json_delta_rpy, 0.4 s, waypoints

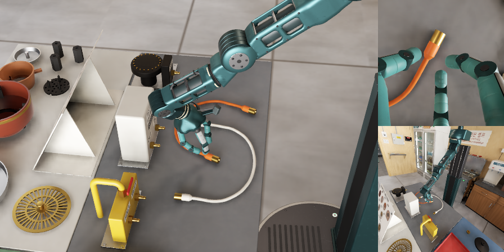R 447 36 861, -34 13 -93, 44 90 -4, 30, tips 0 -39 153, 14 8 153, -14 8 153. Base. Camera 363 1191 2070, 8 -72 -69, -100 -8 -3

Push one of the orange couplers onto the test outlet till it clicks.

{"arm": {"position": {"x": -7.8, "y": 2.2, "z": -18.0}, "rotation": {"roll": 0.0, "pitch": -3.5, "yaw": -0.5}, "thumb": {"thumb_x": 0.0, "thumb_y": -0.2, "thumb_z": 0.0}, "index": {"index_x": 0.1, "index_y": -0.3, "index_z": 0.0}, "middle": {"middle_x": -0.1, "middle_y": -0.3, "middle_z": 0.0}}, "base": {"forward": 0.2, "left": 0.0, "turn_left": 0.0}}
